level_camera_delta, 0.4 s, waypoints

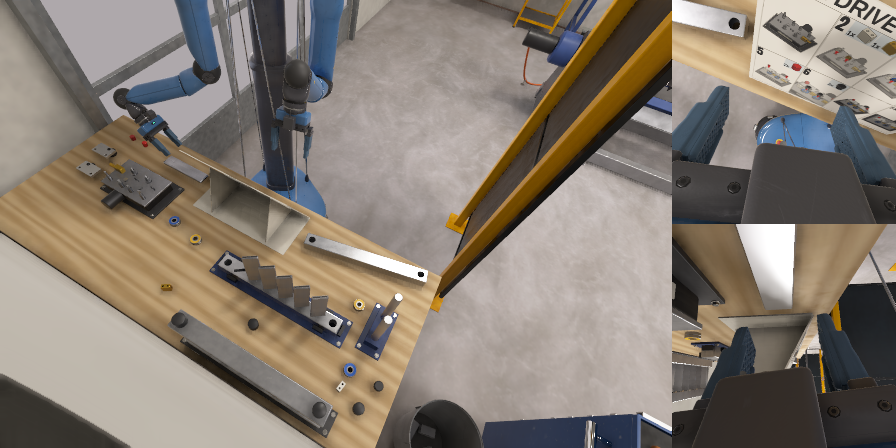R -570 990 960, 60 73 -33, 39 10 92, 58. L -78 750 753, -9 93 -36, -96 1 27, 94. Base. Camera 1884, 7 84 54, 100 -9 0

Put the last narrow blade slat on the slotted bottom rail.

R517539486497510468500 L500500500 B500500500
